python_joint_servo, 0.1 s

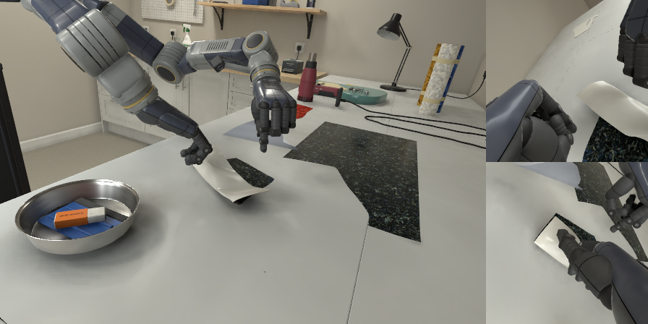R joints -51 91 106 71 -58 -70 -88, 572 28 39, 0 0 -100, 54 84 0, 0, tips 65 95 80, 23 70 100, 5 73 105, -13 67 100, -30 60 86. L joints 25 65 -45 46 82 -62 -53, 703 145 77, 19 -24 -95, -58 75 -30, 0, tips 21 -44 80, 17 -48 124, 6 -43 75, -10 -40 66, -22 -39 60. Torso joints 597. Camera 897 -363 282, -39 83 -41, 88 46 9
right.servo_j([-0.887, 1.586, 1.852, 1.233, -1.008, -1.223, -1.541])
right.gripper.move(0.000)
right.move_thumb(0.065, 0.095, 0.080)
right.move_index(0.023, 0.070, 0.100)
right.move_middle(0.005, 0.073, 0.105)
right.move_ring(-0.013, 0.067, 0.100)
right.move_little(-0.030, 0.060, 0.086)
left.servo_j([0.428, 1.138, -0.791, 0.797, 1.431, -1.081, -0.930])
left.gripper.move(0.000)
left.move_thumb(0.021, -0.044, 0.080)
left.move_index(0.017, -0.048, 0.124)
left.move_middle(0.006, -0.043, 0.075)
left.move_ring(-0.010, -0.040, 0.066)
left.move_little(-0.022, -0.039, 0.060)
torso.move(0.597)

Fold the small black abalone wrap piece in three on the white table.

right.servo_j([-0.731, 1.559, 1.831, 1.021, -1.033, -1.216, -1.476])
right.move_thumb(0.064, 0.096, 0.080)
right.move_little(-0.031, 0.060, 0.086)
left.servo_j([0.428, 1.139, -0.791, 0.798, 1.431, -1.082, -0.929])
left.move_thumb(0.022, -0.043, 0.081)
left.move_index(0.017, -0.048, 0.125)
torso.move(0.596)
